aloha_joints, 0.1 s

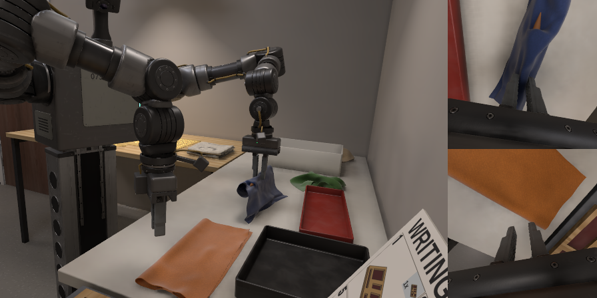R joints 107 18 -115 102 -68 12 110, 516 -145 871, 0 0 -100, 89 -45 0, 22. L joints 111 38 -117 115 -71 8 93, 484 274 884, 1 0 -100, -95 -31 -1, 14. Torso joints 655. Base. Camera 963 -494 1161, -62 76 -22, 77 64 5
[1.935, 0.660, -2.043, 2.005, -1.231, 0.147, 1.616, 0.13, 1.863, 0.313, -2.000, 1.783, -1.189, 0.202, 1.921, 0.20, 0.655, 0.000, 0.000, 0.000]

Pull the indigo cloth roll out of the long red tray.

[1.928, 0.656, -2.057, 2.077, -1.207, 0.113, 1.685, 0.07, 1.864, 0.314, -2.000, 1.784, -1.189, 0.203, 1.921, 0.20, 0.655, 0.000, 0.000, 0.000]
